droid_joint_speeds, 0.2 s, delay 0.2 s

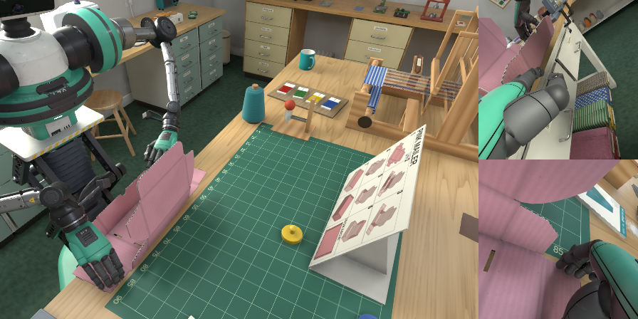R joints 32 56 -51 120 24 -73 65, 452 -208 896, 0 0 -100, 99 -15 0, 77, tips 13 2 125, 21 94 125, 4 94 124, -12 95 121, -28 96 106. L joints -30 83 -18 125 139 -15 -100, 264 181 846, 14 -30 -94, -39 86 -33, 45, tips 53 -88 74, 27 -144 97, 4 -153 102, -16 -145 98, -40 -122 87. Torso joints 331. Base. Camera 949 -414 1615, -39 66 -64, 85 53 3

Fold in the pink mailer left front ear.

[0.00, 0.00, 0.00, 0.00, 0.00, 0.00, 0.00, 0.19, 0.000, 0.000, 0.000, 0.000, 0.000, 0.000, 0.000, 0.000, 0.000, 0.000, 0.000, 0.000, 0.000, 0.000, 0.000, 0.77, -0.21, -0.51, -0.07, -1.35, -0.15, 1.47, 0.53, 0.000, 0.000, 0.000, 0.000, 0.000, 0.000, 0.000, 0.000, 0.000, 0.000, 0.000, 0.000, 0.000, 0.000, 0.000, 0.000, 0.000, 0.000, 0.00]
